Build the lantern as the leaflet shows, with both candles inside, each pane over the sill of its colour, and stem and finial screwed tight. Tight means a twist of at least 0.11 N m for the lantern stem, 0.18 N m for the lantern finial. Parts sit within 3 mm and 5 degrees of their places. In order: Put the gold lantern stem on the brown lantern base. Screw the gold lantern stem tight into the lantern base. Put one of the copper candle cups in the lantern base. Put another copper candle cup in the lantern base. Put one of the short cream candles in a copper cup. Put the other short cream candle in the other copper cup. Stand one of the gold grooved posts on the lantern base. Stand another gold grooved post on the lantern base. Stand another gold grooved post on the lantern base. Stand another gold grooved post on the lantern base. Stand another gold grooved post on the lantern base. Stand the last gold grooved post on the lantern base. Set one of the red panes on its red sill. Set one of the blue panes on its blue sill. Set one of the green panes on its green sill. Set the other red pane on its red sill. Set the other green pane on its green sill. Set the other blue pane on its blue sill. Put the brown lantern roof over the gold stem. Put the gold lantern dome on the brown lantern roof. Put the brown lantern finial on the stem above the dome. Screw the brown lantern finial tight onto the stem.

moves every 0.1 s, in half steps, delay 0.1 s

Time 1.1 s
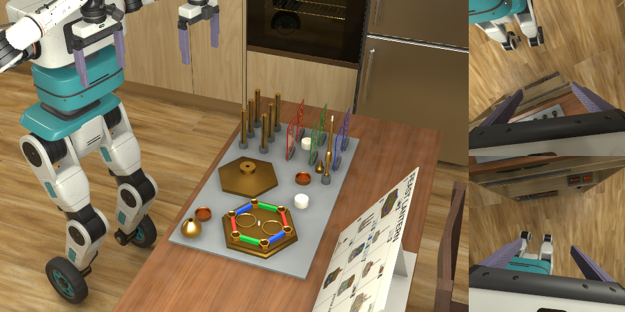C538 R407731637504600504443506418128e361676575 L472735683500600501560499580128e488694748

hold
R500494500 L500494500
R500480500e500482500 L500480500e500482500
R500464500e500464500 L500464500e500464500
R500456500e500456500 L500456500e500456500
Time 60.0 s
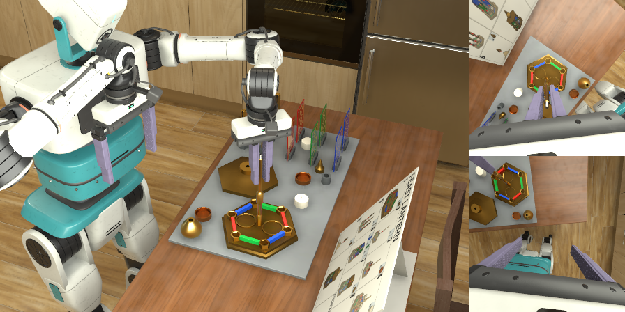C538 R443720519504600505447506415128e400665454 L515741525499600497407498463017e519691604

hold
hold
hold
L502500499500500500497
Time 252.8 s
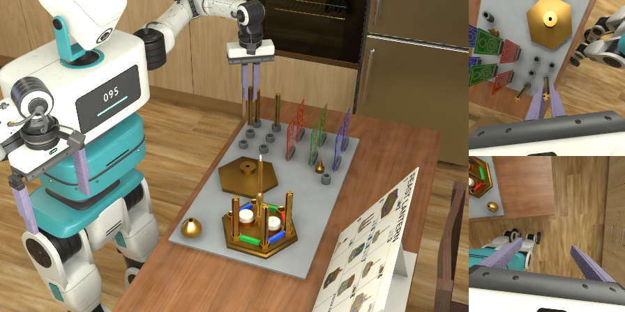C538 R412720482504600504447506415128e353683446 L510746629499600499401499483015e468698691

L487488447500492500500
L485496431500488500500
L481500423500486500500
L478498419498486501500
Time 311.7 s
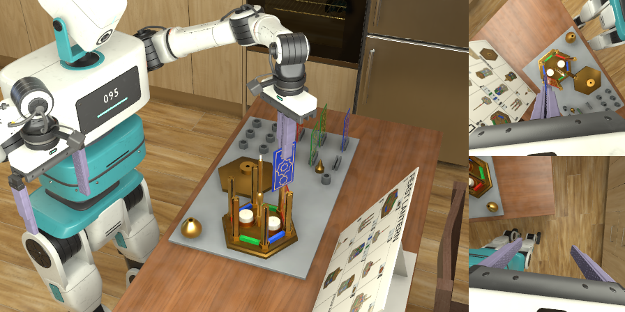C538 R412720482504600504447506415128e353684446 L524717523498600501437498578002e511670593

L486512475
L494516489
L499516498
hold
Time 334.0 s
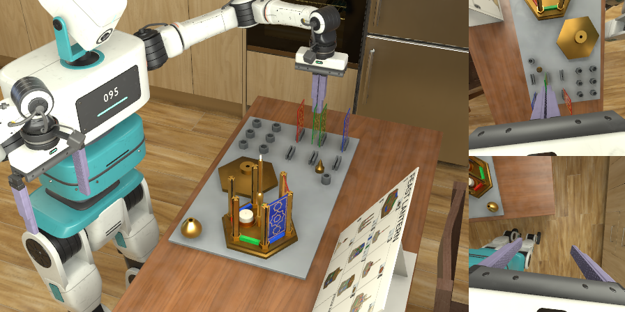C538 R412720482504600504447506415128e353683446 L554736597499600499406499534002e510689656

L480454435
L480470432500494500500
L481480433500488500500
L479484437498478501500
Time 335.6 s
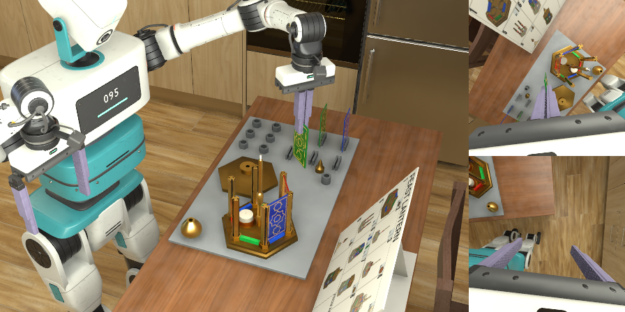C538 R412720482504600504447506415128e353684446 L539718542499600499410499457002e516672616

L479496440500464500500
L480500442500464500500
L479502443499466498500
L476502443499466498500
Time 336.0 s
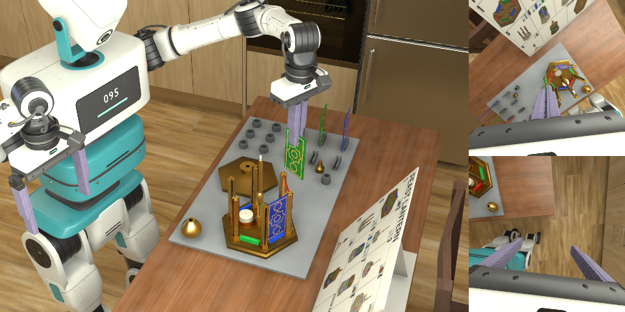C538 R412720482504600504447506415128e353684446 L536717529499600499425499434002e514670604

L476500443500466500500
L476500440500466500500
L475500441500466500500
L471500446499468498500
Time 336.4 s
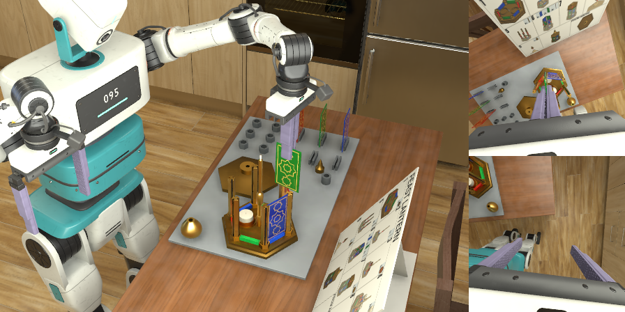C538 R412720482504600504447506415128e353684446 L532717517500600499444499417002e510669592

L465498454499468498500e476488463
L452498471500476500500
L443498488500486500500
L441500505
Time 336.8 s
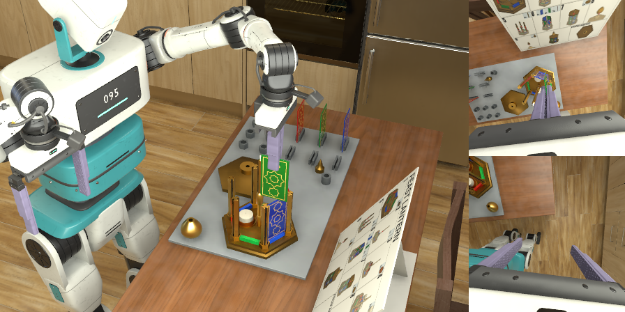C538 R412720482504600505447506415128e353684446 L523717509501600499463500407002e505667584

L444500513
L457508513
L473514508
L487516503
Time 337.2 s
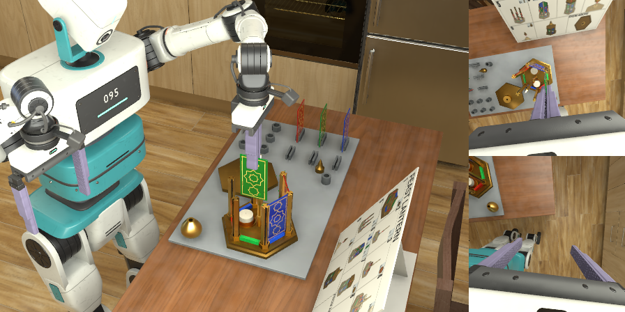C538 R412720482504600505447506415128e353684446 L513718511501600499464499407002e506665588

L496514501
L501510502
hold
L500500500
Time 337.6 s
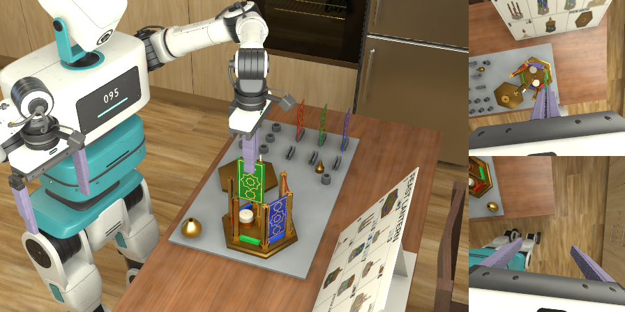C538 R412720482504600505447506415128e353684446 L512721511500600499464499407002e507666589

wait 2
L499502498
L499504498
L497504500
L498504501
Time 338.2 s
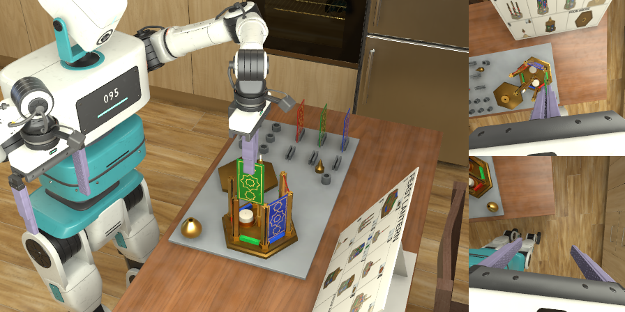C538 R412720482504600504447506415128e353684446 L512721511500600499464499407002e507666589

L500506500
L500506500
L500500500
hold
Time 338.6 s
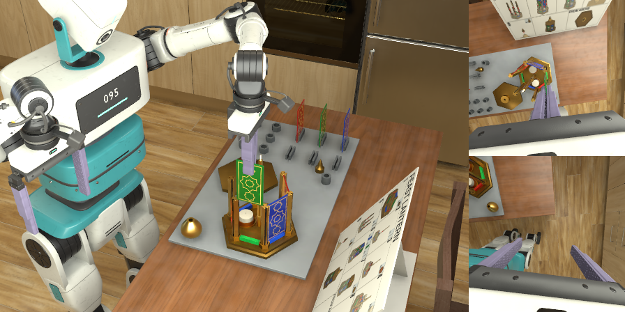C538 R412720482504600504447506415128e353684446 L511722511501600499464499407002e508667589

hold
hold
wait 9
L500502500
L500504500
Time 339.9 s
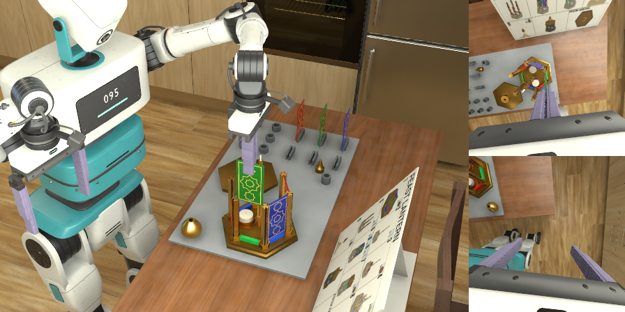C538 R412720482504600504447506415128e353684446 L512722511500600499464499407002e507667589

hold
L501502502
hold
L500500500
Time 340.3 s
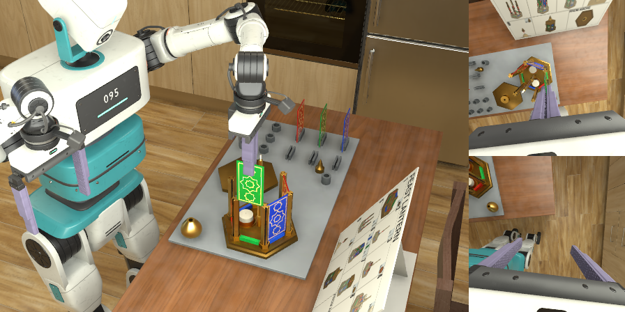C538 R412720482504600505447506415128e353684446 L512723511500600499464499407002e508667589

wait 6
L500502500
L500506500
L500510500
L500512500
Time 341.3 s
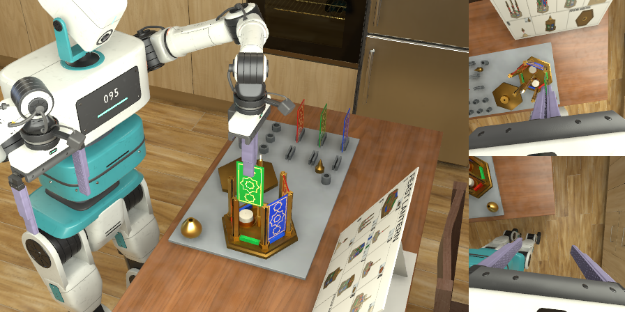C538 R412720482504600504447506415128e353684446 L512723511500600499464499407002e508667589

L498512501
L498512501
L500510500
L502510499
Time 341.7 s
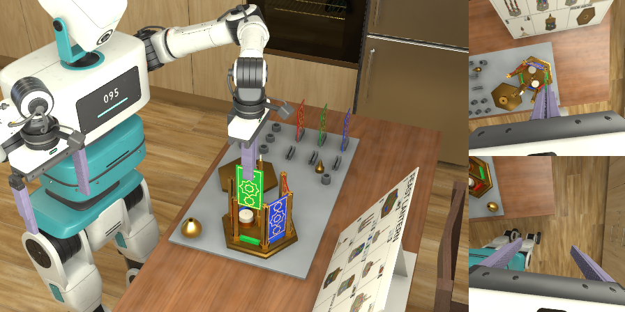C538 R412720482504600504447506415128e353684446 L511726512500600499464499407002e509668589

L500512500
L500512500
L501510502
L500510500
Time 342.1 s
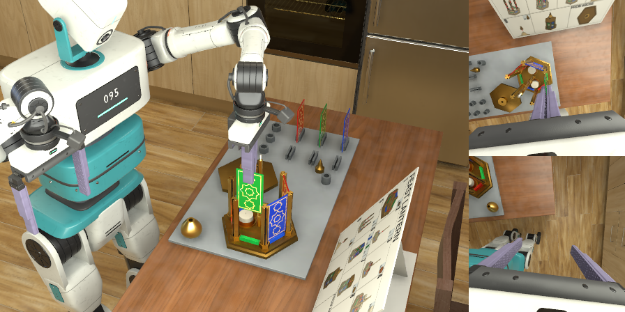C538 R412720482504600504447506415128e353684446 L512728511500600499464499407002e509669590

L500510500
L500510500
L502510499
L500512500
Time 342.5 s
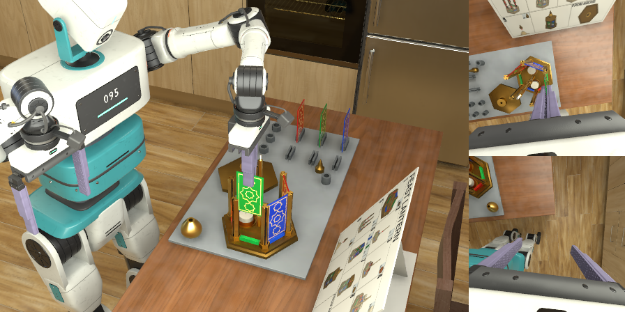C538 R412720482504600504447506415128e353684446 L512731511500600499464499407002e510670590

L500512500
L500512500
L500512500
L500512500
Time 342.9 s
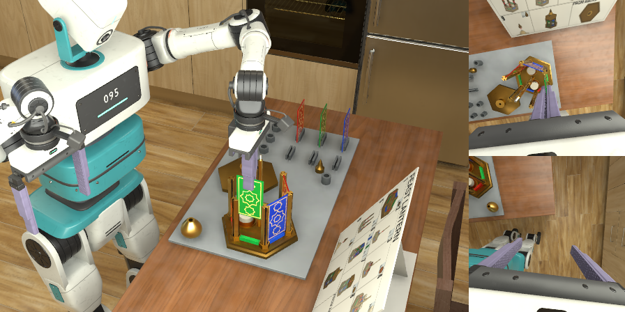C538 R412720482504600504447506415128e353684446 L512734511500600499464499407002e510671590

L500510500
L500510500
L502510499
L500510500
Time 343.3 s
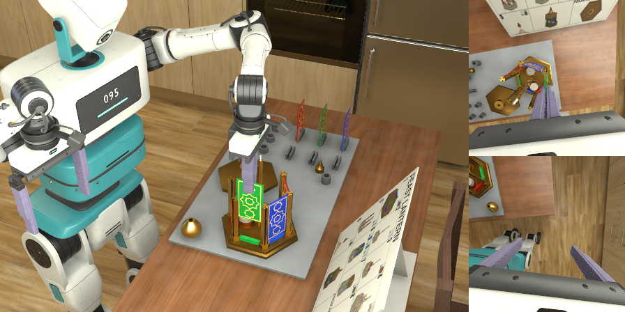C538 R412720482504600504447506415128e353684446 L512736511500600499464499407002e511673590

L500512500
L500512500
L500512500
L500510500
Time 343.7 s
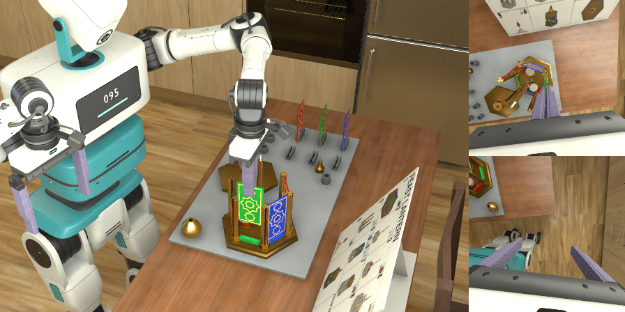C538 R412720482504600504447506415128e353684446 L512738511500600499464499407002e511674590

L500510500
L498510501
L498510501
L500510500
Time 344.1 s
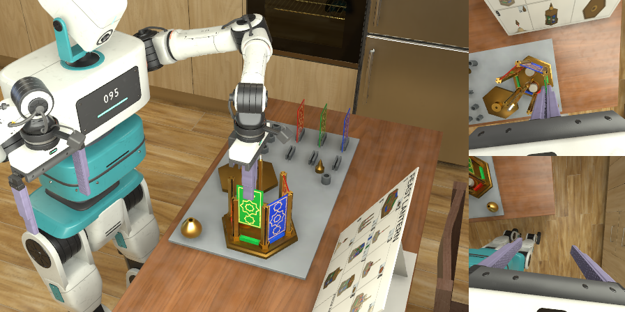C538 R412720482504600505447506415128e353684446 L512741512500600499464499407002e511675590

L500512500
L499512498
L499510498
L500510500
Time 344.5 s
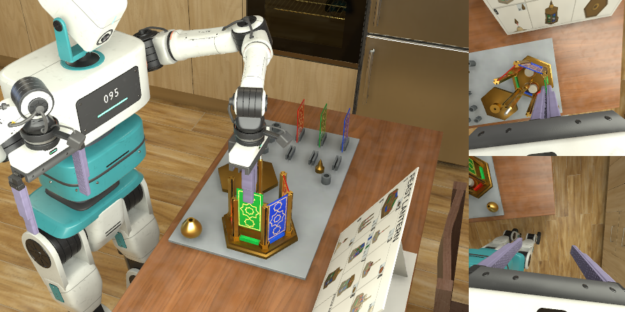C538 R412720482504600504447506415128e353684446 L512743511500600499464499407002e512676590

L500512500
L500512500
L501510502
L500510503
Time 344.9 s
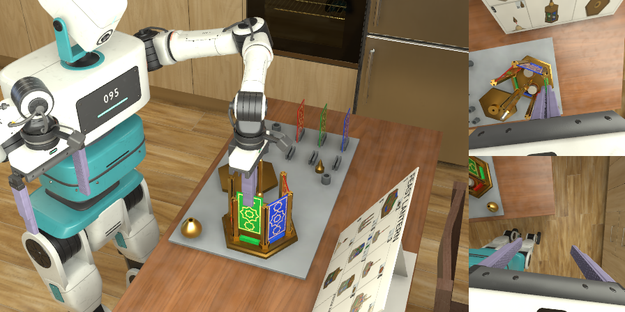C538 R412720482504600504447506415128e353684446 L512746511500600499464499407002e512677590

L498512501
L500512500
L502510499
L500510500
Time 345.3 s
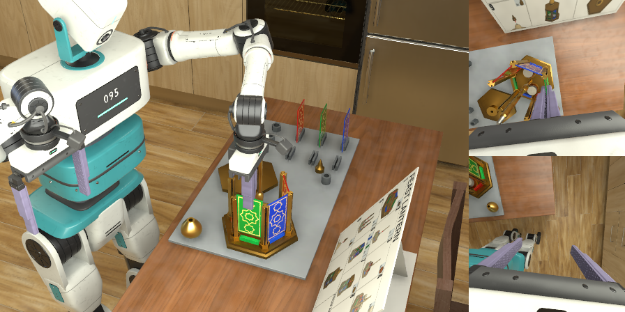C538 R412720482504600505447506415128e353684446 L512748512501600499464499407002e513678590

L500512500
L500512500
L499512498
L499510498
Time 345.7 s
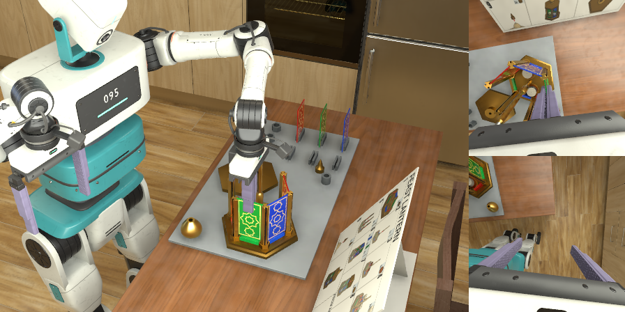C538 R412720482504600504447506415128e353684446 L512751512501600499464499407002e513679590

L500510500
L501508502
L500500500
hold
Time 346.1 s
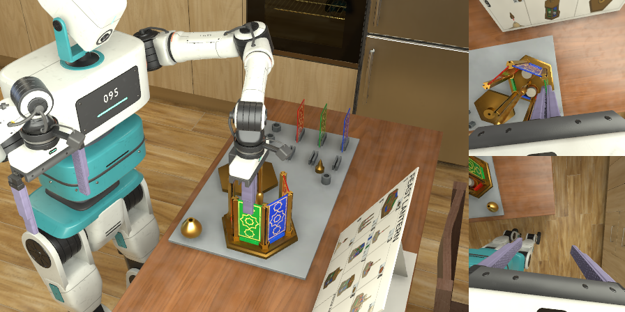C538 R412720482504600504447506415128e353684446 L512752512500600499464499407002e513680590

hold
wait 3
L500500500500500500514
hold
hold
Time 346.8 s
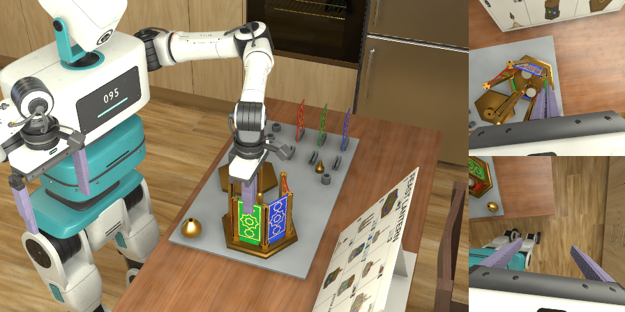C538 R412720482504600505447506415128e353684446 L512752511501600499464499407002e513680590

hold
hold
hold
hold
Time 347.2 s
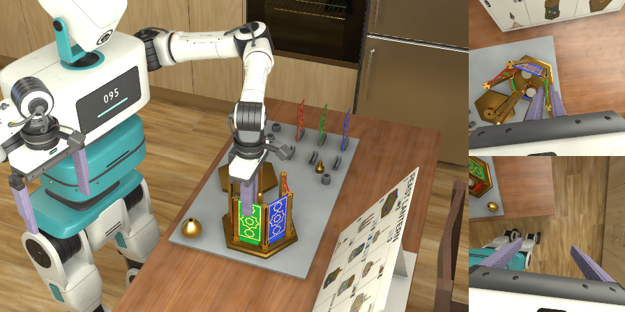C538 R412720482504600504447506415128e353684446 L512752511501600499464499407016e513680590

hold
L500492500
L500482500
L498466501
L497454502
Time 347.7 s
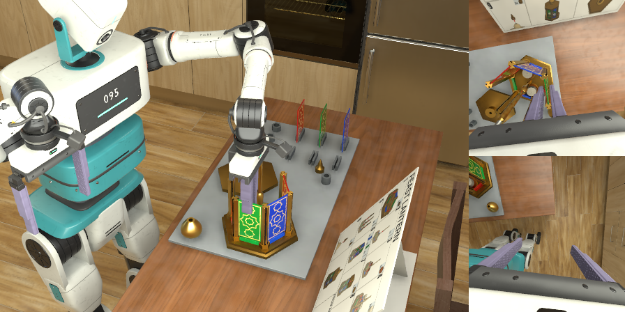C538 R412720482504600504447506415128e353684446 L512749511501600499464499407016e513679590

L495452504
L491456507
L479470519
L470484533
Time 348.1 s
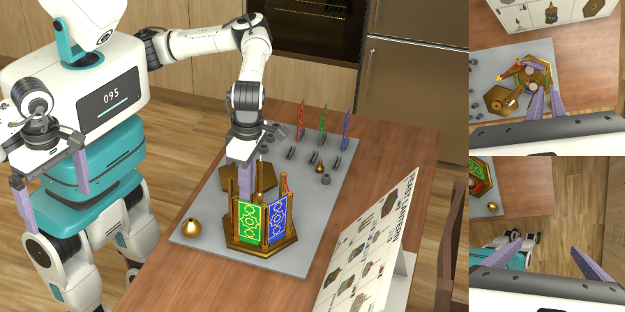C538 R412720482504600505447506415128e353684446 L510739513501600499464499407016e512674591

L467496546
L473500554
L491502560501506502500
L510502565501512502500
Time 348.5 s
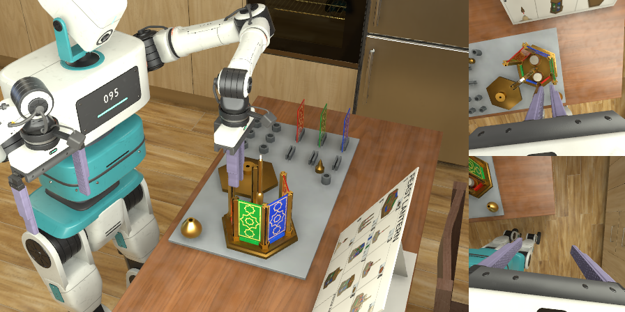C538 R412720482504600505447506415128e353684446 L504738523501600498463499407016e514672599

L523502568501522502500
L528500569501530502500
L527500568501534502500
L527500568500534500500
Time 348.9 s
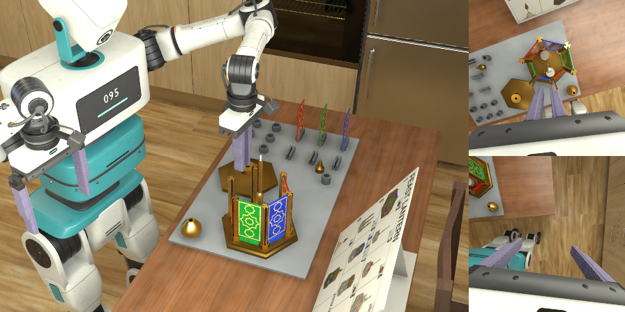C538 R412720482504600505447506415128e353684446 L508738538500600498447499415016e517674614

L530498568500534500500e498510570
L533498568503534500505
L533500568503534500500
L533502568500534500500
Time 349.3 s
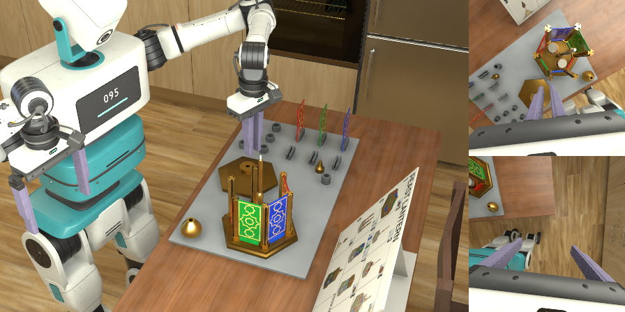C538 R412720482504600505447506415128e353684446 L513738551500600498429499430016e517678630

L534500567500532500500
L535500564502532499497
L535502564502534499500
L535502564501534502500
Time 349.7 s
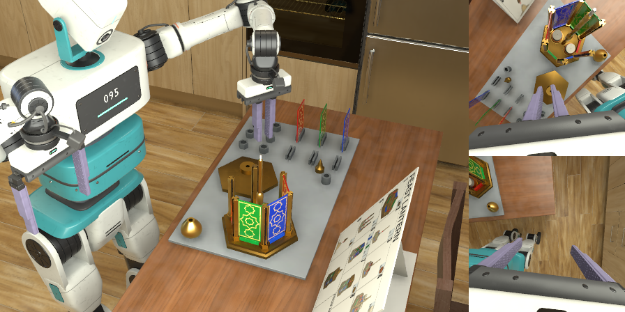C538 R412720482504600505447506415128e353684446 L520738567500600498412499453021e514682644

L534502567501534502507
L534504570502534499515
L534502570502534499500
L534500567502534499500
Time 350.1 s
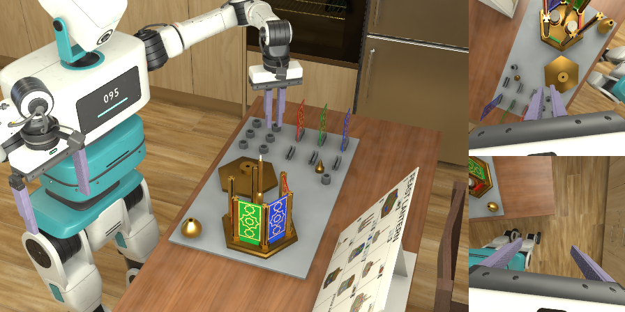C538 R412720482504600505447506415128e353684446 L526739582499600499403499478024e509687656

L533502566500534500494
L533502566500534500500
L533502566502534499500
L531502567502534499494
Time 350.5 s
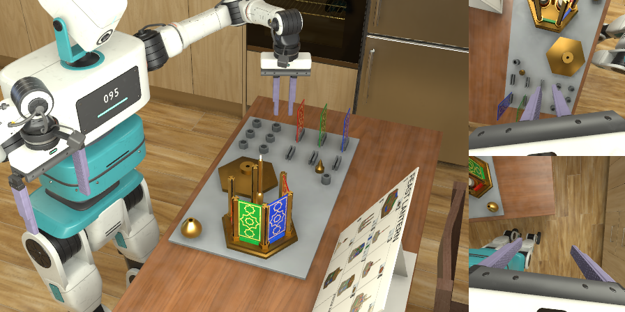C538 R412720482504600505447506415128e353684446 L532739596498600498400498500027e503691666

L531502567500534500500
L533502568500532500497
L534500567502526499500
L535500564502520499500
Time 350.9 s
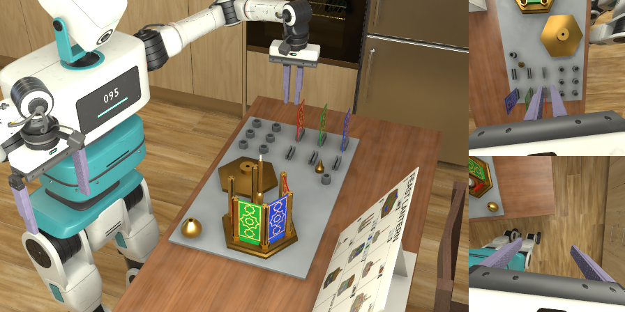C538 R412720482504600505447506415128e353684446 L538739613498600499404499528018e498695672

L533502563
L530504558
L521514544
L515528529
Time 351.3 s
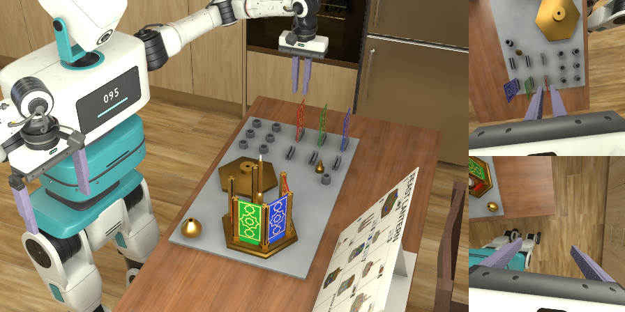C538 R412720482504600505447506415128e353684446 L545740627498600499406499534018e495696676

L509538515
L504542505
L500532500
L499518498
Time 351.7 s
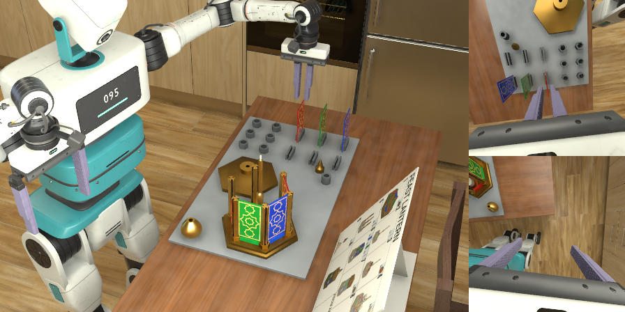C538 R412720482504600505447506415128e353684446 L547747630498600499406499534018e493698677

L499508498
L500502500
hold
hold
Re492492503 L502506499
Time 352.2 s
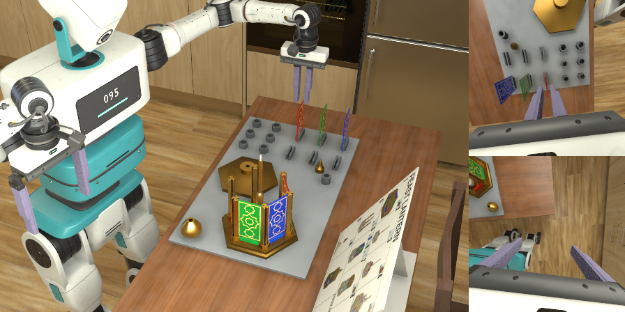C538 R412720482504600504447506415128e353684446 L547750629499600500406499534018e492698678

L503514498
L504522499
L503528500
L503530500
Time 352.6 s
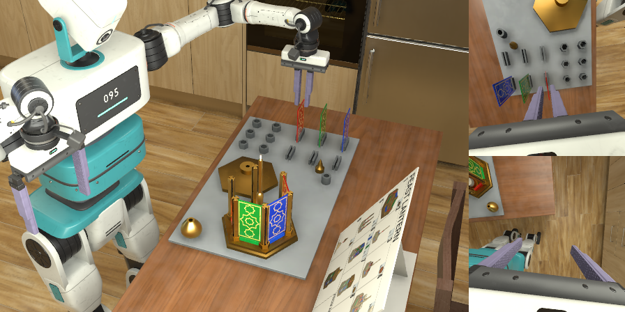C538 R412720482504600504447506415128e352683446 L547753629499600500406499534018e492698678

L500528500
L500522500
L502514499
hold
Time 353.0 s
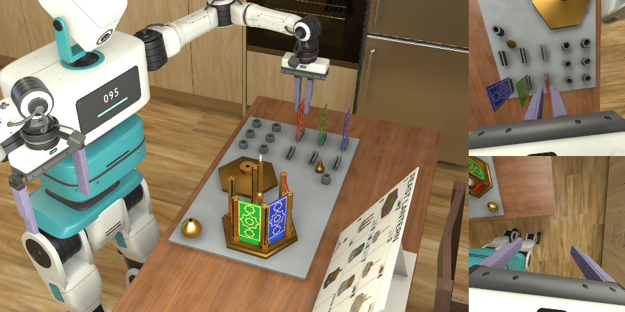C538 R412720482504600504447506415128e352683446 L548759629499600500406499534018e492698678

L500502500
hold
hold
L500498500500502500494
hold
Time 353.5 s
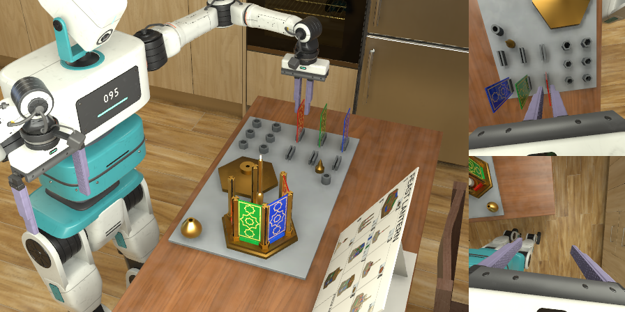C538 R412720482504600505447506415128e352683446 L548759629499600500406499534018e492699678

L500500500
L500500500500498500496
hold
L500500500500500500497
